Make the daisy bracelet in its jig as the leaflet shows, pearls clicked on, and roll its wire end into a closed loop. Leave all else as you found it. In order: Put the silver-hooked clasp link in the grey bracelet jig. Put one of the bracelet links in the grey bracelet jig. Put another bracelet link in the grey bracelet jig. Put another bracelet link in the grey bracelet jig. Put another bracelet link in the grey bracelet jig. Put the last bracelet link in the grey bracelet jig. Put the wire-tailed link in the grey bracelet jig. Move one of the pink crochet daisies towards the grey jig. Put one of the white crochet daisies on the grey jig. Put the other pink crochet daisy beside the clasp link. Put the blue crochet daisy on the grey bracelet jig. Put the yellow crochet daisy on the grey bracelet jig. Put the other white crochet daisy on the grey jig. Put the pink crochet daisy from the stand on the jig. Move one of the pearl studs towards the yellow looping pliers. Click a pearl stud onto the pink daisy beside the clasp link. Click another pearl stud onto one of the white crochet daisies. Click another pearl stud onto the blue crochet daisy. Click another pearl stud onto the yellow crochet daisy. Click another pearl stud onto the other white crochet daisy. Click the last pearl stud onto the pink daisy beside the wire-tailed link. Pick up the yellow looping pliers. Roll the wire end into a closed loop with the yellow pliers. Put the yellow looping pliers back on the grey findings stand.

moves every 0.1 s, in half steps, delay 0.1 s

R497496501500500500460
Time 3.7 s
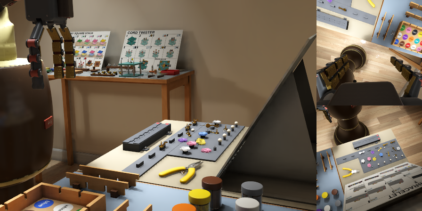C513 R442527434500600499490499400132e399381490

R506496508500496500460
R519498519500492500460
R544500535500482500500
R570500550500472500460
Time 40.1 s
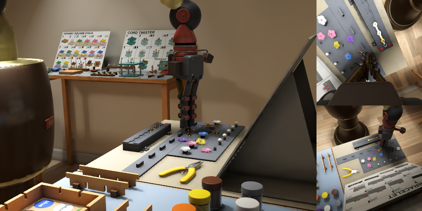C513 R514564497499600500439499579001e450411510

R484466491
R470470482
R446476466
R428478450
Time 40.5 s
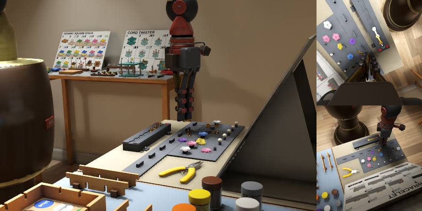C513 R511558496499600500439499579001e446407510

R418486442
R418492442
R423500446
R435504454
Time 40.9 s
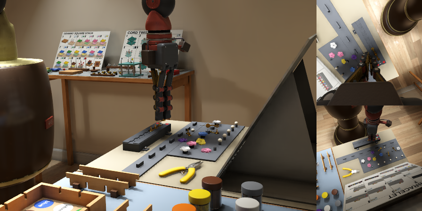C513 R496555485500600501439499579001e437400504

R454504467
R471502480
R487502489
R495504496
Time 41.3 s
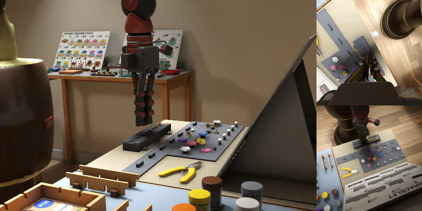C513 R485556478499600501439499579001e432399500

R500504500
hold
R497498501
hold
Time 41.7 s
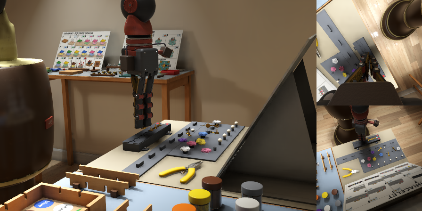C513 R485558477499600500439499579001e433400499

hold
hold
R503498505500502500500
R508500509500504500500
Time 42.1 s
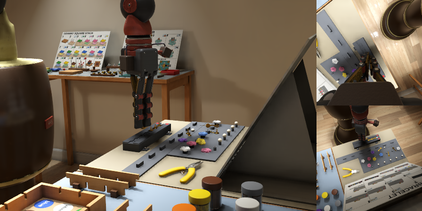C513 R485558477499600500439499579001e433400499

R508500509500504500500
R505500506
hold
R499498502
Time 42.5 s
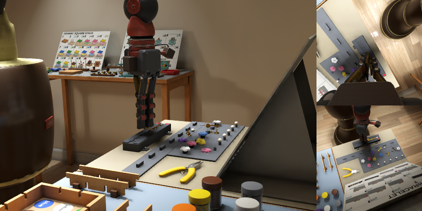C513 R487558478499600500441499580001e434400500

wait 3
R499500502
R499502502
R499504502
R499506502
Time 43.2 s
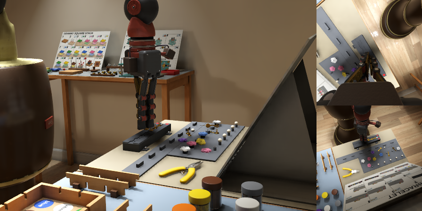C513 R487559479499600500441499580001e434401500

R497508501
R497506501
R497504501
R497502501
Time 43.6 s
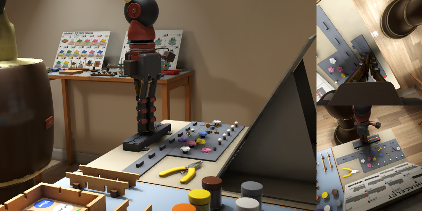C513 R487561479499600500441499580001e435402500

R498500499
R500502500
hold
R500502500
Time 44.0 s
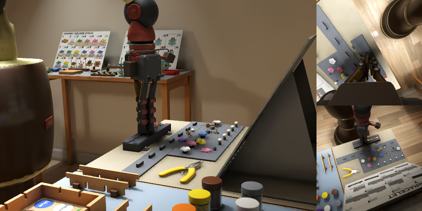C513 R487561479499600501441499580001e436402499

hold
hold
hold
hold
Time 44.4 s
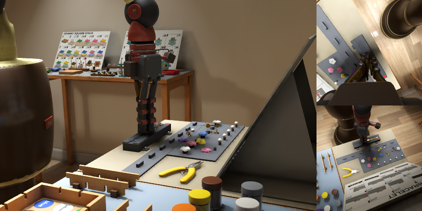C513 R487561479499600501440499580001e436403499

R499500502
hold
R501500503
hold
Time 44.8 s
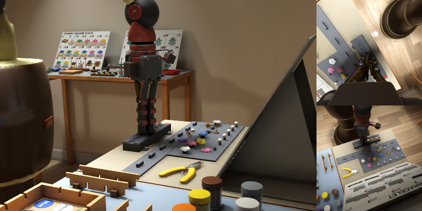C513 R487562479498600500441499580001e436403499

R499500502
hold
hold
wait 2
R499498502
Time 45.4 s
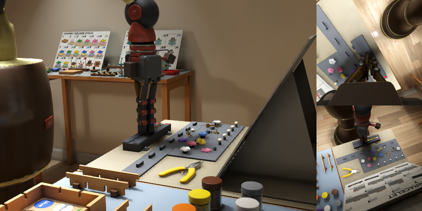C513 R487562479499600500441499580001e436403499

hold
hold
R497500501
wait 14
R497500503
hold
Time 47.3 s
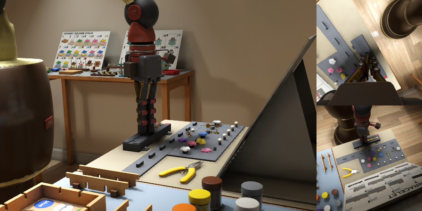C513 R487562479499600500441499580001e436403499

R495500503
R495502503
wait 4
R497496501500500500500
hold
hold
hold
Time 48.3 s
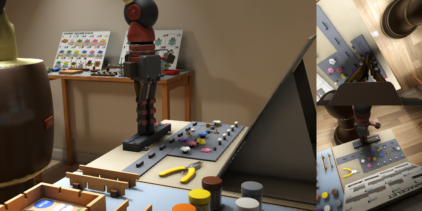C513 R487562479499600500441499580001e436402499

R497498501500500500514
R497498501500500500504
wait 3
R500496500
R500492500
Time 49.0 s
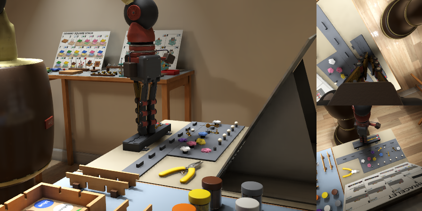C513 R487562479499600500441499580010e436403499

R497482501
R499476502500496500500
R511478504500486500500
R527482508500470500500
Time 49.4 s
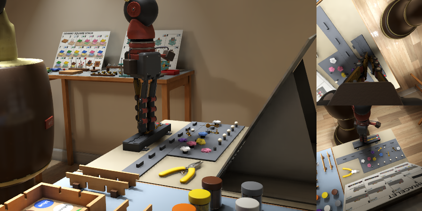C513 R487559479499600500440499580010e434401500

R544480512500448500500
R557480514500432500500
R560486517500426500500
R560494517500426500500
